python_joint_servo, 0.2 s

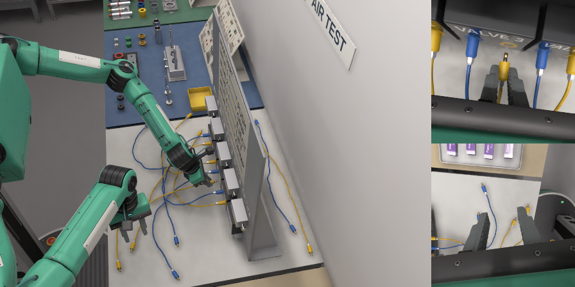R joints 102 71 -105 132 -97 91 -44, 433 -349 333, 5 -16 -99, -97 -25 -1, 40. L joints 65 8 -98 68 40 -61 77, 695 -27 65, 48 0 -88, -1 -100 0, 13. Torso joints 830. Base. Camera 540 -935 1355, 13 64 -76, 98 -19 0
right.servo_j([1.777, 1.239, -1.833, 2.296, -1.693, 1.595, -0.773])
right.gripper.move(0.040)
left.servo_j([1.131, 0.133, -1.710, 1.184, 0.701, -1.072, 1.348])
left.gripper.move(0.013)
torso.move(0.830)
base.move(0.000, 0.000, 0.000)

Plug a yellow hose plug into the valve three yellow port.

left.servo_j([1.134, 0.126, -1.705, 1.166, 0.710, -1.067, 1.333])
left.gripper.move(0.000)
